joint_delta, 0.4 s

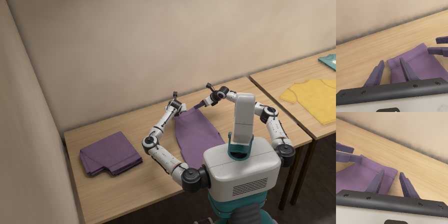R joints 86 19 -78 61 76 -55 13, 733 -42 867, 56 40 -73, 51 -86 -7, 53. L joints 88 28 -80 74 63 -66 42, 712 129 865, 62 -14 -78, -15 -99 6, 54. Torso joints 209. Base. Camera -835 524 2278, 73 -16 -66, -27 -96 -6

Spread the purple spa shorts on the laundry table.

R478482496470490526476500 L488490477484492532508500 T499 B500500500
